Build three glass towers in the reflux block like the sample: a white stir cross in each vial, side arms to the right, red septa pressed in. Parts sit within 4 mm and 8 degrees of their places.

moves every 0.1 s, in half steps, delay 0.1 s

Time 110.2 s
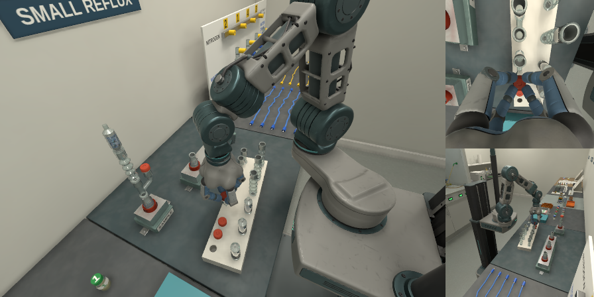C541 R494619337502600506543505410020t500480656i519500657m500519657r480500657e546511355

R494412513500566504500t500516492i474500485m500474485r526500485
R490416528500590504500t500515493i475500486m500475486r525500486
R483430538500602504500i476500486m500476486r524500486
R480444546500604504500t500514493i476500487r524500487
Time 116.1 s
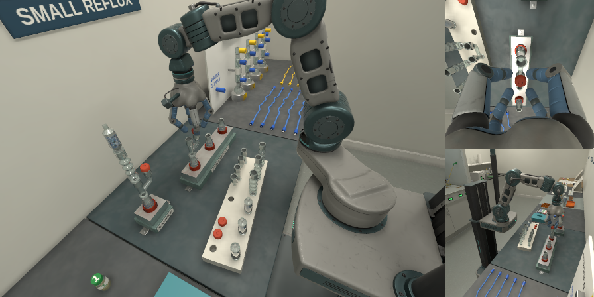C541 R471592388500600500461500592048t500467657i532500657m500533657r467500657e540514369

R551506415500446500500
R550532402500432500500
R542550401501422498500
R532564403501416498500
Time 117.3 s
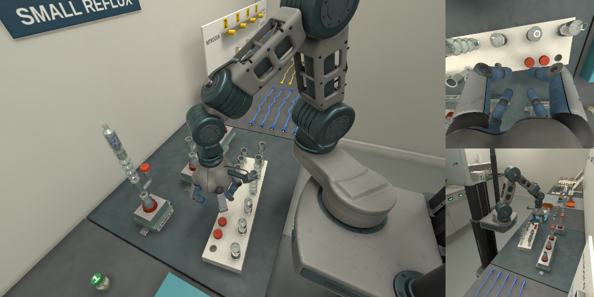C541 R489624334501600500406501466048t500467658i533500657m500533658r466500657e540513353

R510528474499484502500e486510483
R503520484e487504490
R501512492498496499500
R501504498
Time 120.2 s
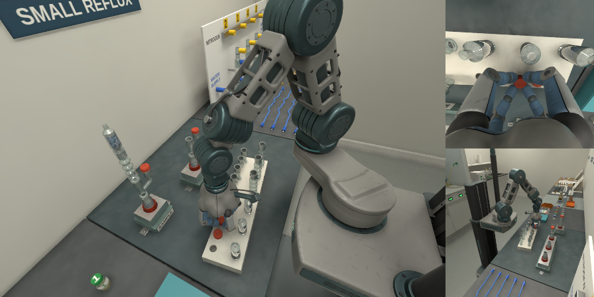C541 R491636327500600500413500451021t500481657i521500657m500521657r480500657e533516348

R507430523503436497500i487500494m500484493r515500493
R512434536503416497500t500512495i485500493m500482492r517500492
R518448548503408497500t500513494i483500491m500480490r518500490
R521464557504408495500i482500491r519500490
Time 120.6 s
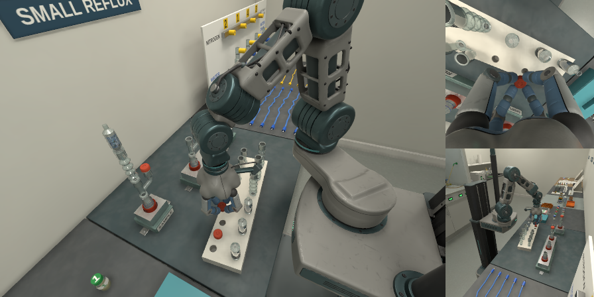C541 R492622332500600502443502418020t500481657i521500657m500521658r480500657e544512354

R521476562503410493500
R522484560503416493500m500479489
R519488555502428496500
R519490550502440496500
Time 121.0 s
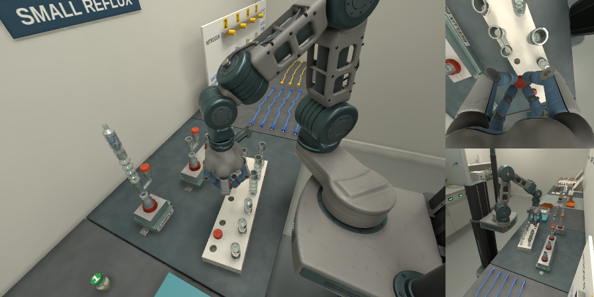C541 R497616345502600504505504400020t500482657i521500657m500520658r481500657e552510359

R515492544502454496500
R511494535503468497500
R507496523503482499500
R505498513500490500500
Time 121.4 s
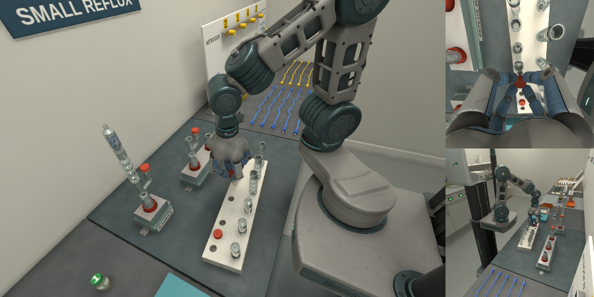C541 R500614354502600506540505408020t500482657i521500657m500520658r481500657e558509361

hold
R501502503
hold
R500502500
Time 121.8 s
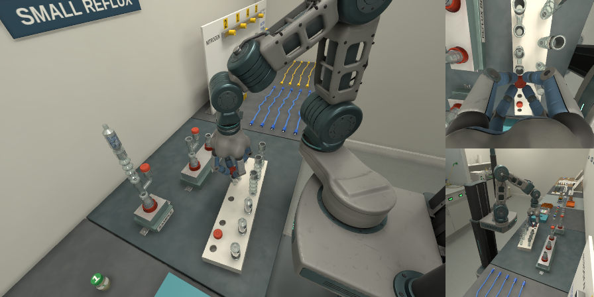C541 R501614356502600506544505410020t500482657i521500657m500520658r481500657e559509361

R500502500
R500502500
R500502500
hold
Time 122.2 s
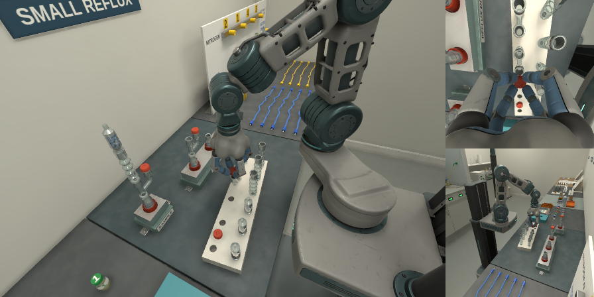C541 R501614356502600506544505410020t500482657i521500657m500520658r481500657e559509361

hold
hold
R499510506
R499520513
R501520512
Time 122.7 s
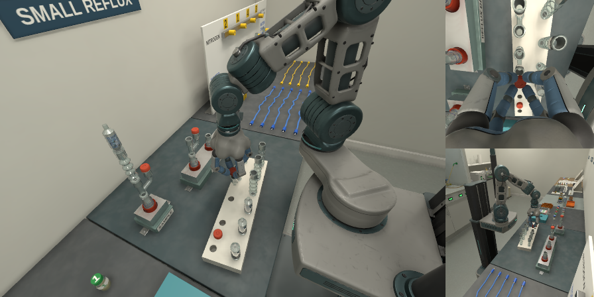C541 R501615357502600506544505410020t500482657i521500657m500520658r481500657e558509361

R502514505
R501512503
R499512502
R500508500
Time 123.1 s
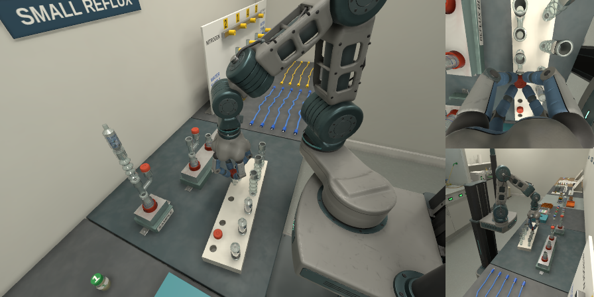C541 R501619358502600506544505410021t500481657i521500657m500521658r481500657e556510361

hold
hold
hold
R502512501t500520489i473500483m499470481r528500482
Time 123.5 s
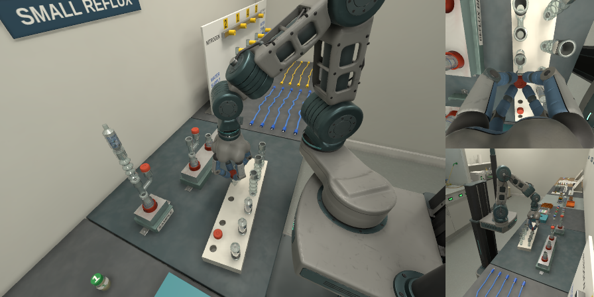C541 R501620358502600506544505410021t500481657i521500657m500521658r481500657e556510361

R501520503t500525485i465500476m499462474r536500475
R501524503t500526484m499462473
R503524503r536500475
R502524505t500525485
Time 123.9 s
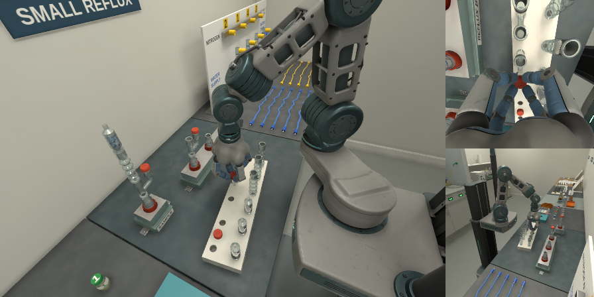C541 R501622358502600506544505410020t500482657i520500656m500520657r481500657e554510361

R503520503501500498500
hold
hold
R503510503
R502500501
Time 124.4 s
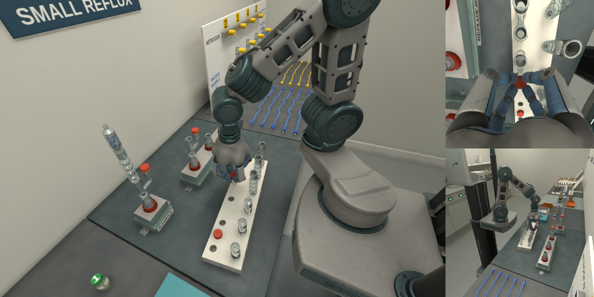C541 R501622358502600506544505410020t500482657i520500656m500520657r481500657e553510361

R502498501
hold
Rt500521488i472500482m500468480r530500481
Rt500519490i475500486m500471484r526500485
R500498500t500518491i477500487m500473485r525500486
R500486500t500516492i479500489m500475487r522500488
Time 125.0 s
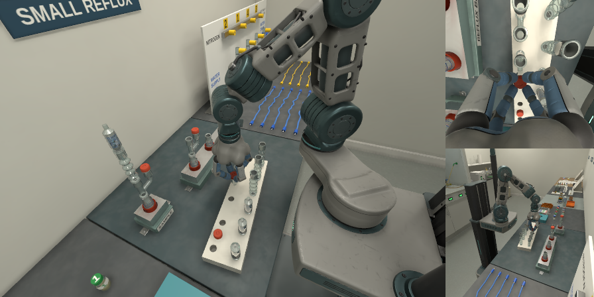C541 R501622358502600506544505410020t500482657i520500656m500521657r481500657e554510361

R498470499500504500500t500515493i481500490m500477488r520500489
R498444499502518501500t500514493i482500491m500479489r519500490
R497420503501538503500t500513494i483500492r518500491
R495410517500568504500i483500491
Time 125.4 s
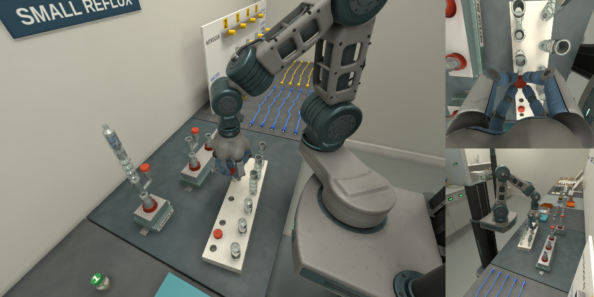C541 R501615358502600507539505408021t500481657i521500656m500521658r481500657e558509362

R492414532500592504500t500515493i481500490m500477488r520500489
R489430545500602504500t500516492i479500489m500476487r522500488
R485446554500604504500t500517491i478500488m500475486r523500487
R484460561500604504500
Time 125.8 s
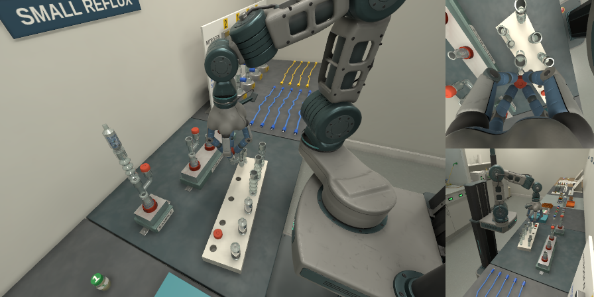C541 R499598364502600505479506402021t500481657i521500657m500521658r481500657e566509363

R485470563500604504500t500516492r522500488e490500509
R485480563500604504500
R486486566500602504500
R482492564500602504500
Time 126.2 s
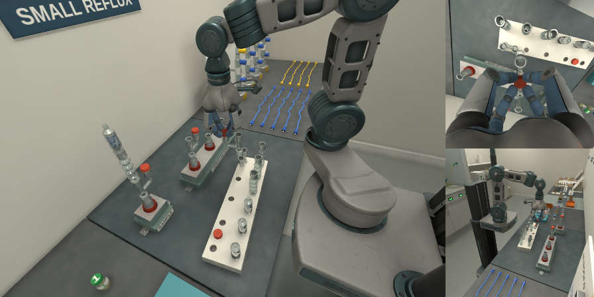C541 R496590378502600503416503446021t500481657i520500657m500521658r481500657e564509364

R482496564500604504500
R483498567500604504500
R482498571501602503500
R481498572499600502500
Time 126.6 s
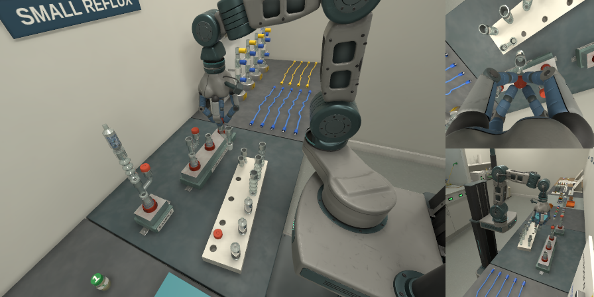C541 R492589392501600502402500520021t500481657i520500657m500521658r481500657e558510367

R481498572499596502500
R484498571501584503500e468512532
R484498565501570503500
R487498553499554502500
